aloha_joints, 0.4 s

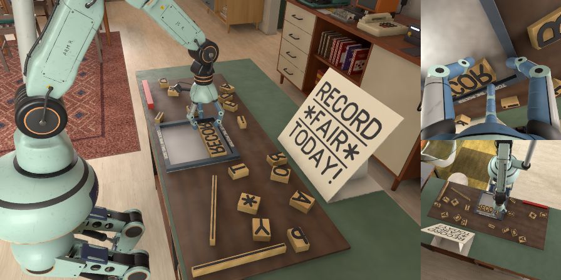R joints -11 18 109 -5 43 -15, 427 80 840, 0 -2 -100, 87 49 -2, 66, tips 0 -42 147, 34 20 146, -36 21 147. Torso joints 165. Base. Camera 192 -799 1435, 23 77 -60, 96 -28 0
[-0.192, 0.310, 1.901, -0.086, 0.750, -0.258, 0.46, 0.000, -0.042, 0.147, 0.034, 0.020, 0.146, -0.036, 0.021, 0.147, 0.165, 0.000, 0.000, 0.000]

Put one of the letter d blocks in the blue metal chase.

[-0.196, 0.279, 1.887, -0.083, 0.796, -0.259, 0.46, 0.000, -0.041, 0.147, 0.035, 0.020, 0.147, -0.036, 0.021, 0.147, 0.165, 0.000, 0.000, 0.000]
